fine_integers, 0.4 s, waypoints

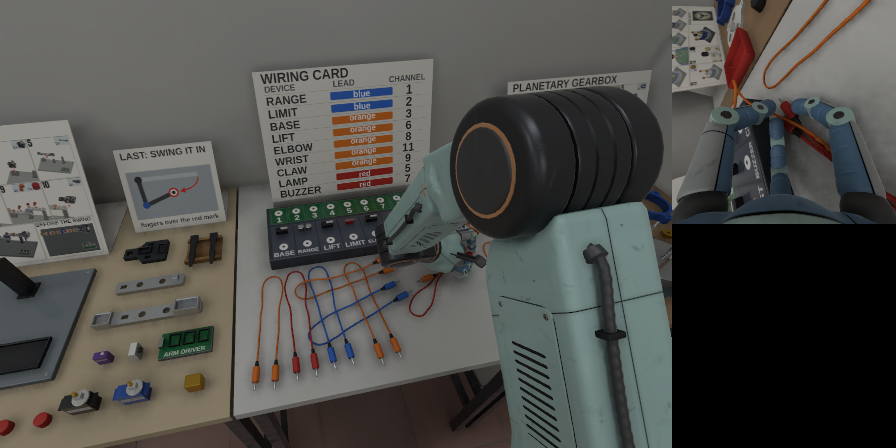R 468 -185 20, 23 -80 -56, -13 54 -83, 19, tips 0 -19 146, 17 9 147, -14 -2 142. Base. Camera 62 195 598, 68 -13 -72, -19 -98 0
46845,-18472,1954,-3418,26333,-14016,1902,0,-1903,14647,1683,884,14671,-1432,-226,14249,0,0,0

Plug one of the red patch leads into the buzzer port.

46820,-18569,1450,-3457,26415,-13995,2871,0,-1961,14677,1586,985,14672,-2135,2090,14954,4,-6,0
